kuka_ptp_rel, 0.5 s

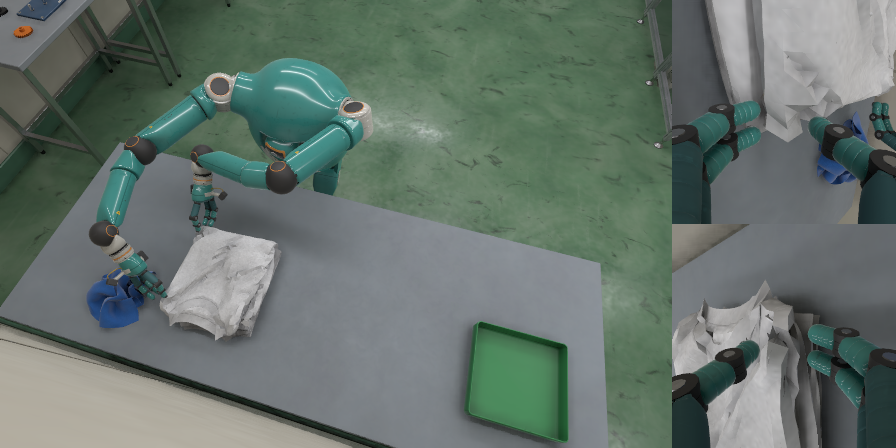R joints 94 55 -57 53 -71 63 -72, 732 -204 101, 34 55 -76, 0 -81 -59, 38, tips 0 -28 146, 12 27 147, -12 27 147. L joints 125 6 -86 86 -120 93 107, 474 -179 97, 64 7 -76, 77 -5 64, 37, tips 0 28 145, 12 -27 147, -12 -26 147. Torso joints 404. Base. Camera 919 411 1218, -45 -13 -88, -29 96 1

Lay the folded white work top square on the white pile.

R: PTP_REL {A1 4.21, A2 7.77, A3 -3.83, A4 8.94, A5 -6.28, A6 5.05, A7 5.59}
R: GRIP(45.1)
R: SET_thumb({thumb_x 0.0, thumb_y -4.0, thumb_z 0.0})
R: SET_index({index_x 0.0, index_y 4.4, index_z 0.0})
R: SET_middle({middle_x 0.0, middle_y 4.1, middle_z -0.1})
L: PTP_REL {A1 -0.50, A2 6.91, A3 10.06, A4 6.20, A5 12.16, A6 2.71, A7 -2.23}
L: GRIP(44.8)
L: SET_thumb({thumb_x 0.0, thumb_y 4.8, thumb_z -0.1})
L: SET_index({index_x 0.0, index_y -4.6, index_z -0.1})
L: SET_middle({middle_x 0.0, middle_y -4.5, middle_z -0.1})
